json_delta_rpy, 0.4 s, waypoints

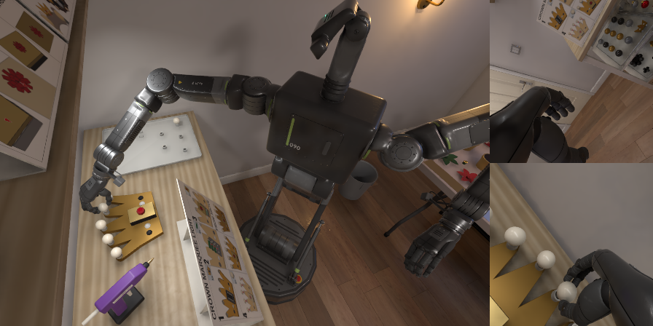R 483 -583 67, 0 0 -100, 96 -27 0, 27, tips 15 25 124, 23 66 126, 6 66 125, -10 43 56, -22 42 51. L 113 434 162, 36 27 -89, -77 63 -11, 60, tips 15 -9 124, 21 -84 125, 4 -84 125, -12 -85 122, -27 -84 111. Base. Camera 632 90 896, -58 -31 -75, -53 85 5

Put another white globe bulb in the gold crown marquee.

{"right": {"position": {"x": 0.1, "y": -0.3, "z": -1.4}, "rotation": {"roll": -0.3, "pitch": -0.2, "yaw": -19.1}, "grip": 0.13, "thumb": {"thumb_x": 2.5, "thumb_y": 17.8, "thumb_z": -4.3}, "index": {"index_x": -1.9, "index_y": -12.4, "index_z": -3.3}, "middle": {"middle_x": -0.3, "middle_y": -7.5, "middle_z": -2.8}, "ring": {"ring_x": -0.1, "ring_y": -0.4, "ring_z": 0.1}, "little": {"little_x": 0.6, "little_y": -0.8, "little_z": 0.6}}, "left": {"position": {"x": 0.2, "y": 0.0, "z": 0.0}, "rotation": {"roll": -0.1, "pitch": 0.1, "yaw": 0.0}, "thumb": {"thumb_x": 0.1, "thumb_y": 0.3, "thumb_z": 0.0}, "index": {"index_x": 0.0, "index_y": 0.4, "index_z": 0.1}, "middle": {"middle_x": 0.0, "middle_y": 0.2, "middle_z": -0.3}, "ring": {"ring_x": 0.0, "ring_y": -0.7, "ring_z": 0.0}, "little": {"little_x": -0.9, "little_y": -3.3, "little_z": -1.5}}, "base": {"forward": 0.1, "left": 0.1, "turn_left": 0.0}}
